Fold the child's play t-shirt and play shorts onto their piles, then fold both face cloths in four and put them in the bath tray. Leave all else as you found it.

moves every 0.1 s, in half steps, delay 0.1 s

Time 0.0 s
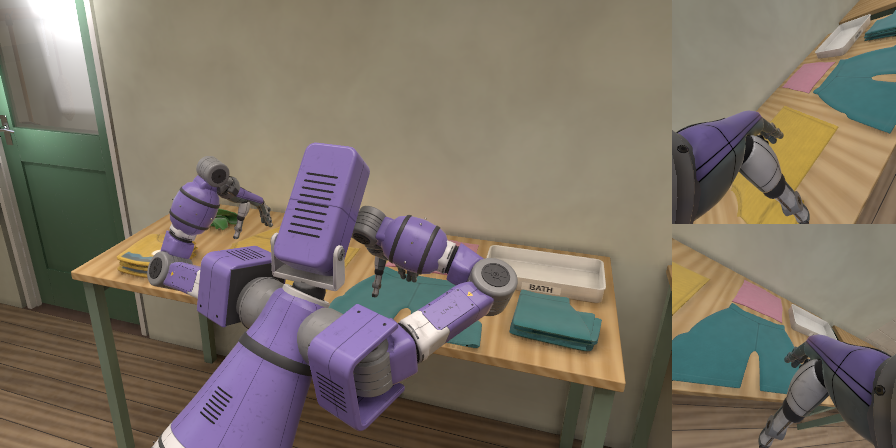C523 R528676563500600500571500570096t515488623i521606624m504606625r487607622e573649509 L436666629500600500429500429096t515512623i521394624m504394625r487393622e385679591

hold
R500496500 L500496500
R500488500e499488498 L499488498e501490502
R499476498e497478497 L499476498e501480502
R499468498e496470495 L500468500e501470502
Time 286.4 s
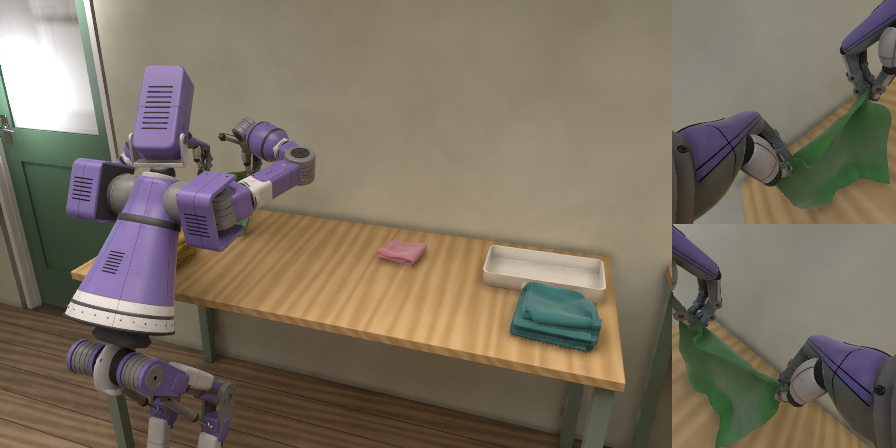C523 R420661747490599507518495598000t513538625i520553626m503549627r488547622e470631665 L377661762512599498448505415001t516458622i521441625m504441625r487445622e302660718

R518464482500504503500 L518464493499498498500
R518466484500504503500 L516464494499498498500
R515472487500504503500 L515470493499498498500
R514474488501504502500 L513472494499498498500
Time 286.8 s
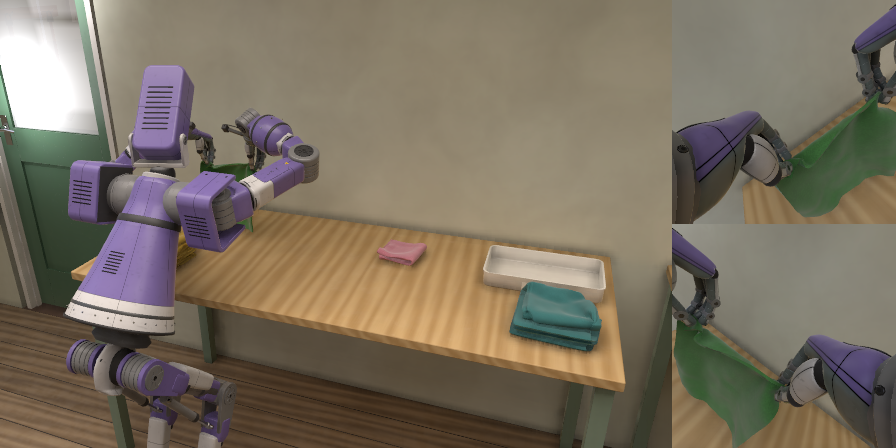C523 R424653743489599508521495598000t513538625i520553626m503549627r488547622e473627661 L381653760513599497450505414001t516458622i521441625m504441625r487445622e307655720

R514474488500504500500 L513474494500498497500
R511480491 L510482497
R507490496 L506490498500498500500
R503496500
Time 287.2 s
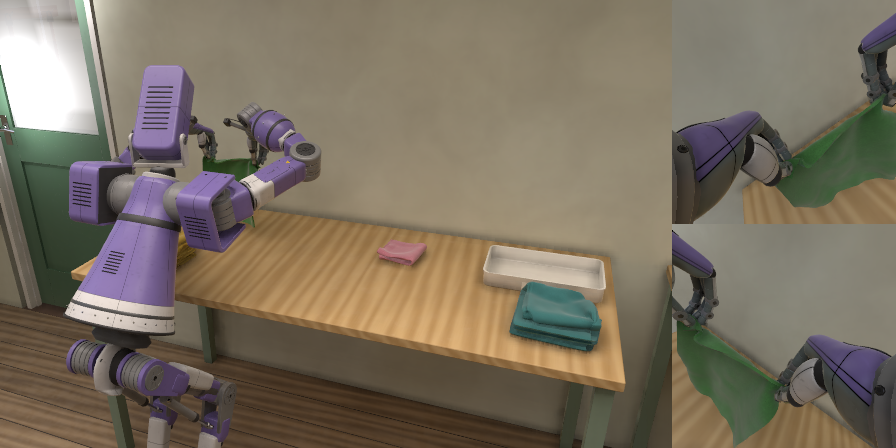C523 R426648741488599508523495597000t513538625i520553626m503550627r488547622e474625659 L383649759515599498451505413001t516458622i521441625m504441625r487445622e311653722

hold
hold
hold
R500500500501500502500
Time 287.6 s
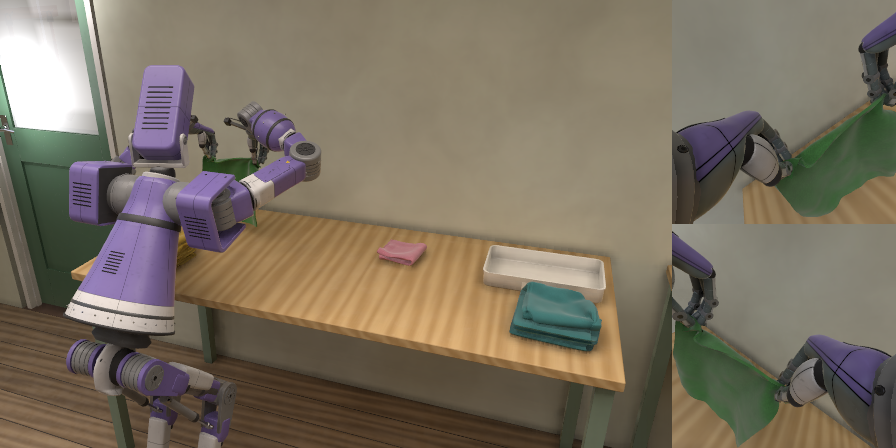C523 R426648741488599508523495597000t513538625i520553626m503550627r488547622e474625659 L383649759515599497451505413001t516458622i521441625m504441625r487445622e311652722

hold
hold
hold
hold
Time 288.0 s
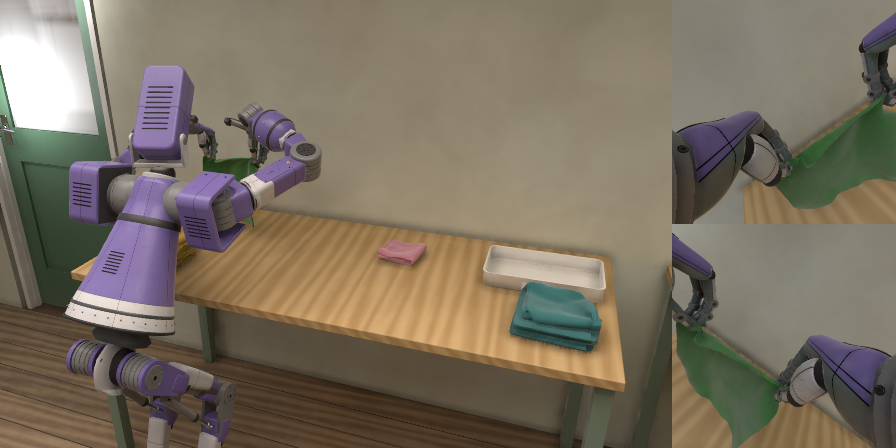C523 R426648741488599509523494597000t513538625i520553626m503550627r488547622e474625659 L383649759515599497451505413001t516458622i521441625m504441625r487445622e311652722

hold
hold
hold
hold
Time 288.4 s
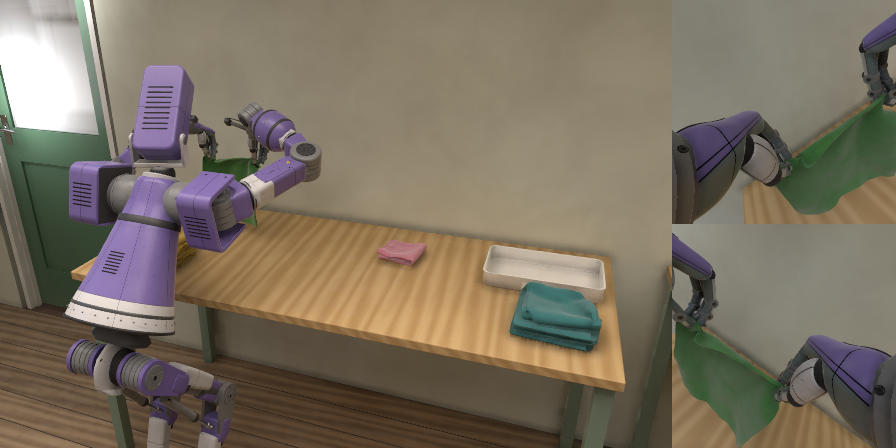C523 R426648741488599509523494597000t513538625i520553626m503550627r488547622e474625659 L383649759515599497451505413001t516458622i521441625m504441625r487445622e311652722

Le485488497
L501500502e470468496
Le466458495
Le464456492
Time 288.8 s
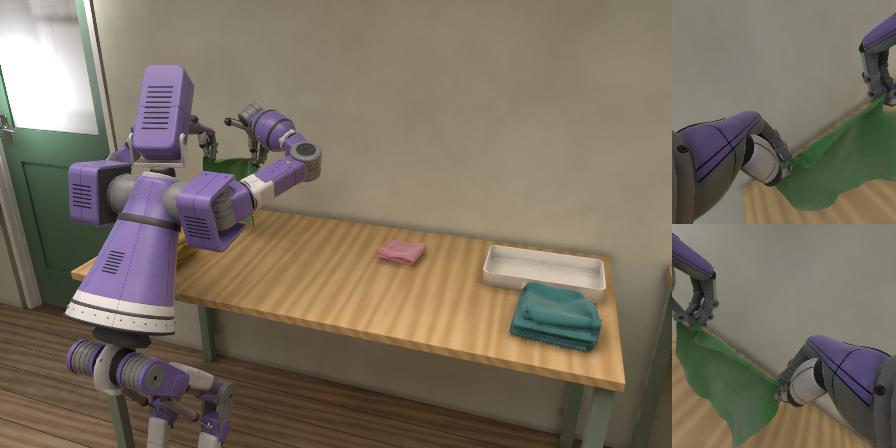C523 R426648741488599509523494597000t513538625i520553626m503550627r488547622e474625659 L384649759514599497451505413001t516458622i521441625m504441625r487445622e308649722

Le465454490
Le470454489
Le475460490
Le477456488
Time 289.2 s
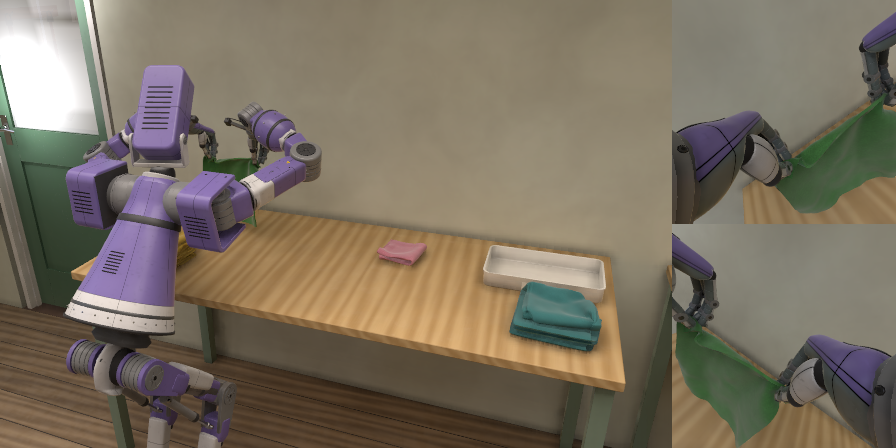C523 R426648741488599509523494597000t513538625i520553626m503550627r488547622e474625659 L384649759514599498451505413001t516458622i521441625m504441625r487445622e301639720

Le478458487
R500500500 Li500510497e484464487
hold
Lr500501500
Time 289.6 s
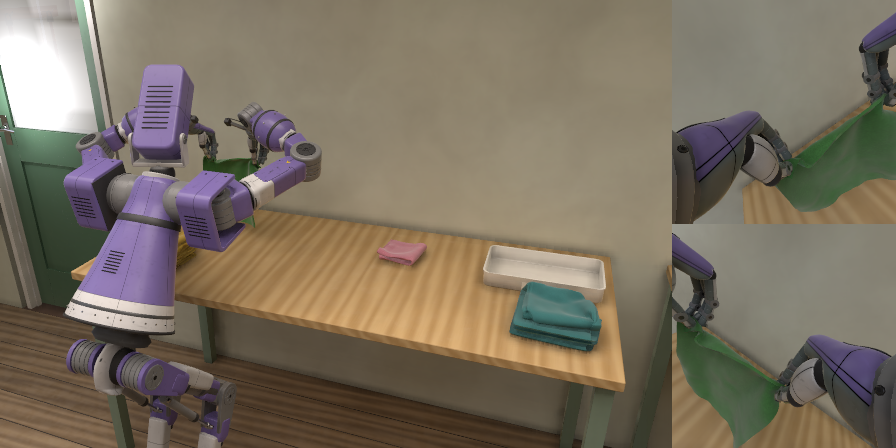C523 R426648741488599508523495597000t513538625i520553626m503550627r488547622e474625659 L383649759514599497451505413001t516458622i521441625m504441625r487445622e298630717

Lt501487495i499510496m501505498
hold
hold
B500499500
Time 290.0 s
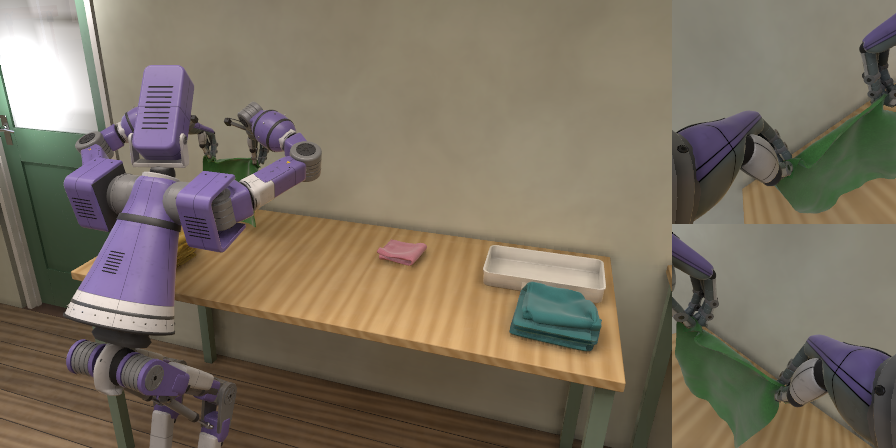C523 R426648741488599509523494597000t513538625i520553626m503550627r488547622e474625659 L383649759515599497451505413001t516458622i521441625m504441625r487446622e297629717

Li500511496 B500496500
B500491500
B500486500
B500481500
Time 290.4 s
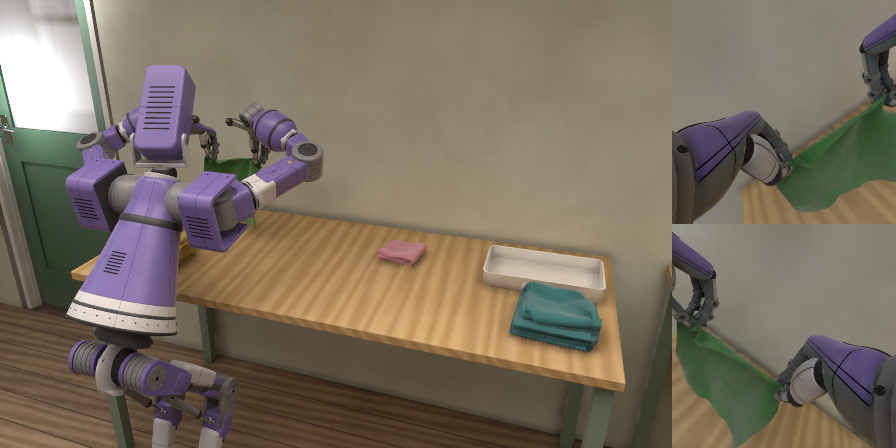C523 R428648740488599508523494597000t513538625i520553626m503550627r488547622e476625658 L386649759515599497451505413001t516458622i522441625m504441625r487446622e299629716

B500477500
B500472501
B500469501
R502500499 B500466501
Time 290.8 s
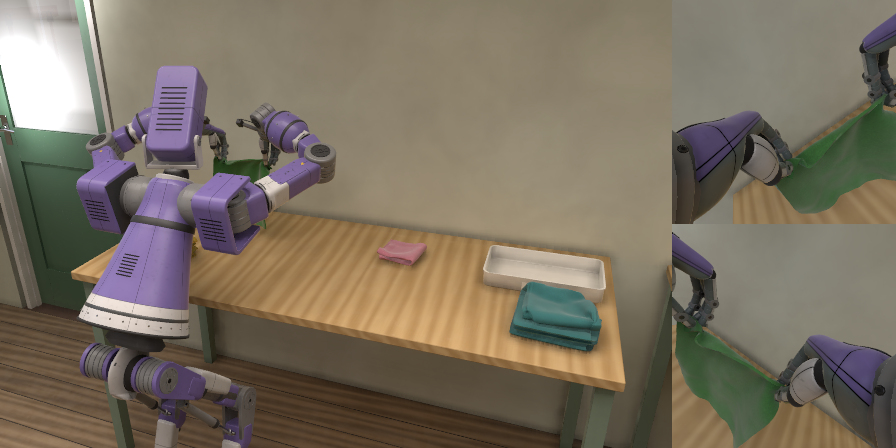C523 R438648736488599508523494597000t513538625i520553626m503550627r488547622e485625654 L395649754515599497451505413001t517458622i522441625m504441625r487446622e308629712

B500466500
B500465500
B500465500
B500465501
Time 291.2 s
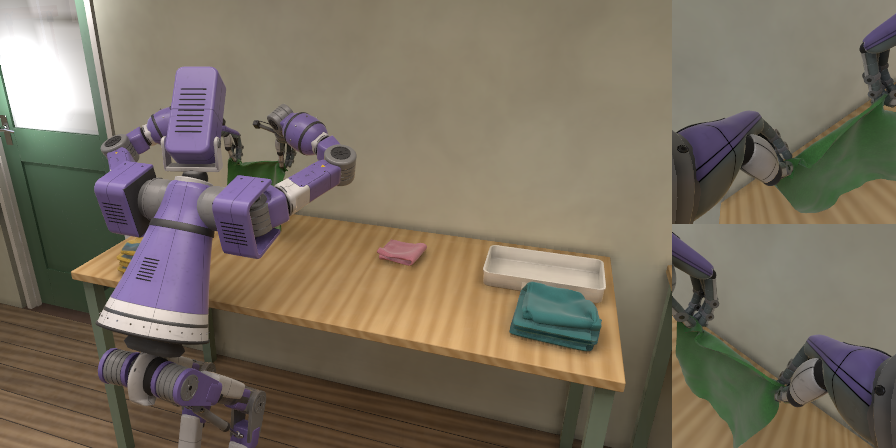C523 R452648730488599509523494597000t513538625i520553626m503550627r488547622e499625648 L410649748515599497452505413001t517458622i522441625m504441625r487446622e322629706

B500466501
B500469500
L496500501 B500472500
B500476501
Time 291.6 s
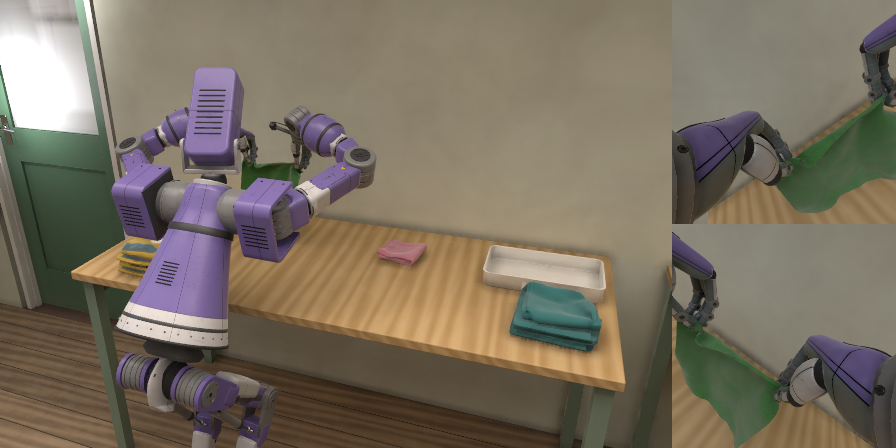C523 R466648724488599509523494597000t513538625i520553626m503550627r488547622e513625642 L423649742515599497452505413001t517458622i522441625m504441625r487446622e335629700

B500480501
B500485500
B500491500
B500496500
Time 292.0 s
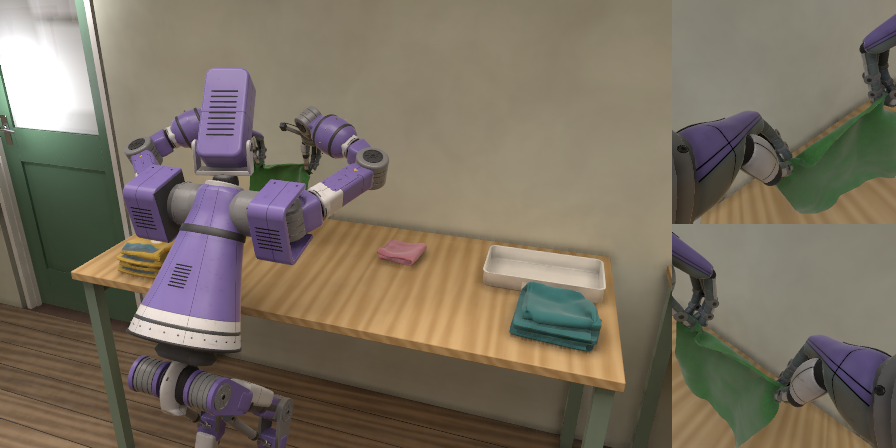C523 R473648721488599509523494597000t513538625i520553626m503550627r488547622e521625639 L430648739514599498452505413001t517458622i522441625m504441625r487446622e344629696

hold
hold
hold
hold
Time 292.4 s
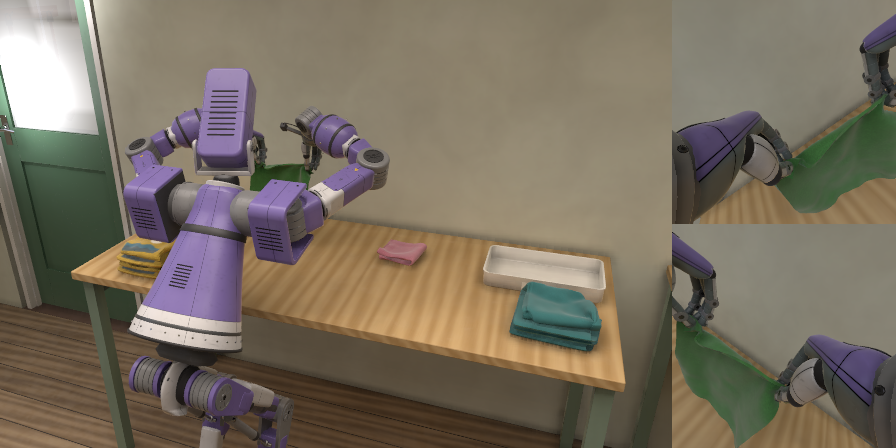C523 R473648721488599508523494597000t513538625i520553626m503550627r488547622e522625639 L430649739515599497452505413001t517458622i522441625m504441625r487446622e344629696

hold
hold
hold
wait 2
R512500508 L511502509
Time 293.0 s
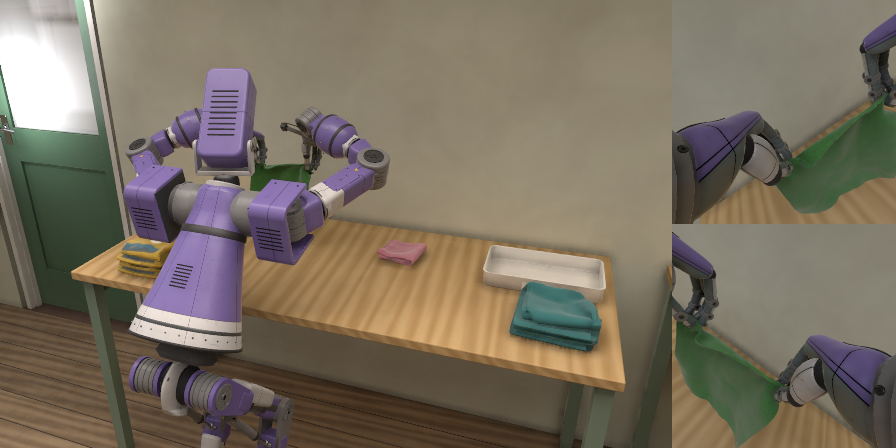C523 R473648721488599509523494597000t513538625i520553626m503550627r488547622e522625639 L430649739515599497452505413001t517458622i522441625m504441625r487446622e344629696

R523502517 L523502520
R534504524 L535504525
R540506529500502500500 L540506529
R545508527 L543508529502498499500
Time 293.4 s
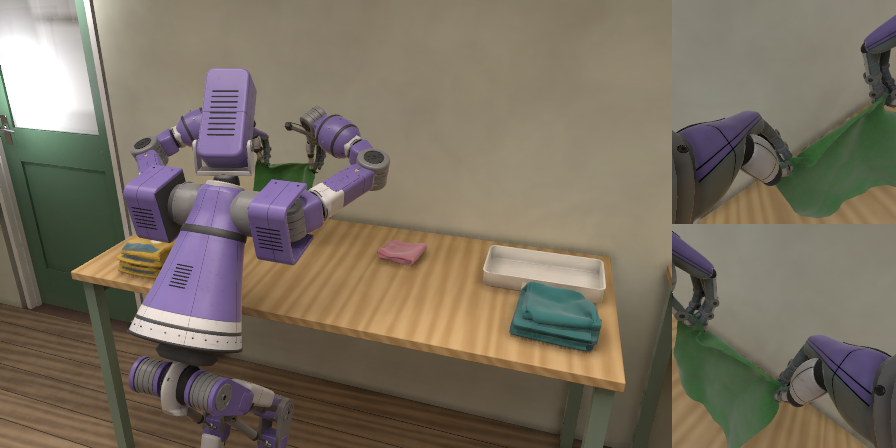C523 R478649724488599508523495597000t513538625i520553626m503549627r488547622e522626639 L435649743514599497452505413001t517458622i522441625m504441625r487446622e349629698

R546512529 L546512526
R548514528 L549514526
R545516525 L548516528
R544516520 L545516525
